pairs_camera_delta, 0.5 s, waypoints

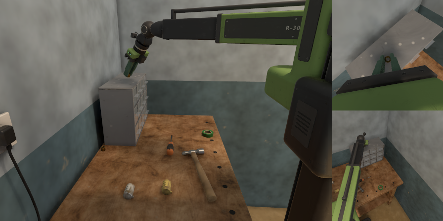R -197 -194 1091, -47 65 59, 57 -28 77, 20. Camera 1418, 0 -94 -35

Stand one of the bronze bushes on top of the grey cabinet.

position x=+1 y=+20 z=+11 rotation rx=-5.8 ry=+3.4 rz=-7.7 grip=-20
